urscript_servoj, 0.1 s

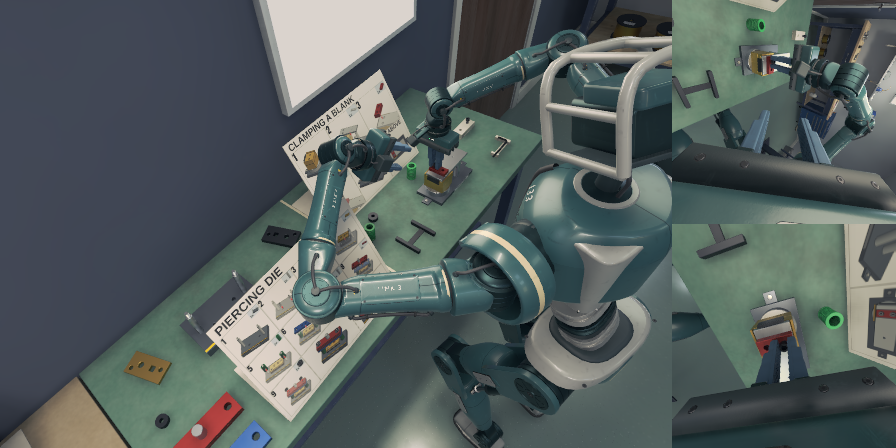R joints 109 16 -116 87 -69 73 141, 484 -53 930, -1 -1 -100, 98 21 -1, 12. L joints 92 63 -75 109 -46 65 -136, 421 128 1107, 1 -82 -57, 0 -57 82, 41. Torso joints 357. Base. Camera -170 618 1814, 57 -28 -77, -56 -82 -12
servoj([1.9073, 0.2820, -2.0205, 1.5123, -1.2071, 1.2720, 2.4605]) # right
rq_move(228) # right
servoj([1.6052, 1.0970, -1.3073, 1.8992, -0.7987, 1.1277, -2.3762]) # left
rq_move(161) # left
set_torso([0.357])
set_base([0.000, 0.000, 0.0000])

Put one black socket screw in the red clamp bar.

servoj([1.9258, 0.2716, -2.0530, 1.5134, -1.1872, 1.2454, 2.7771]) # right
rq_move(255) # right
servoj([1.6052, 1.0958, -1.3071, 1.8968, -0.7981, 1.1288, -2.3772]) # left
